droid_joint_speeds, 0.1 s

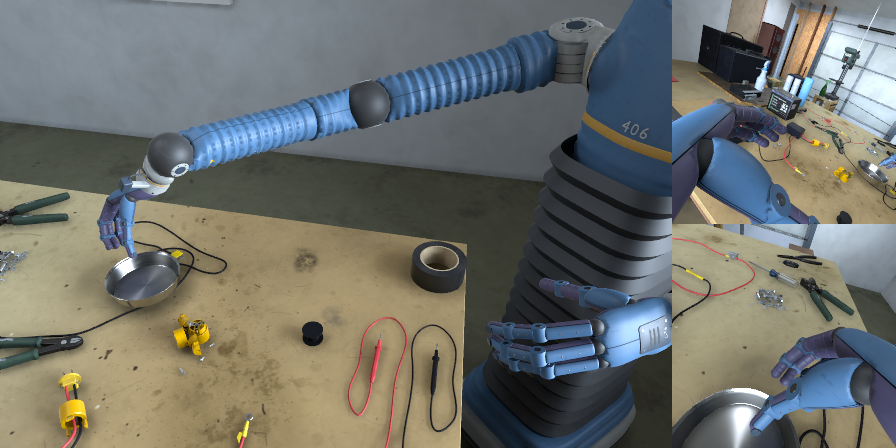R joints 77 25 -58 37 -144 63 -95, 1107 -436 84, 36 26 -90, 45 -89 -8, 48, tips 15 11 144, 23 73 142, 6 74 142, -10 73 137. L joints 33 40 -8 118 60 -59 69, 729 241 294, 27 -87 -40, -96 -25 -12, 116, tips 15 27 139, 23 -111 142, 6 -111 142, -11 -111 137. Torso joints 433. Camera 1155 482 749, -42 -68 -60, -85 53 0

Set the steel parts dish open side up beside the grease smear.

[-0.01, -0.18, -0.04, -0.45, 0.02, -0.39, -0.16, 0.67, 0.001, 0.029, 0.003, 0.000, -0.024, 0.000, 0.000, -0.016, 0.000, 0.000, -0.024, 0.000, 0.00, 0.00, 0.00, 0.00, 0.00, 0.00, 0.00, 0.00, 0.000, 0.000, 0.000, 0.000, 0.000, 0.000, 0.000, 0.000, 0.000, 0.000, 0.000, 0.000, 0.000]
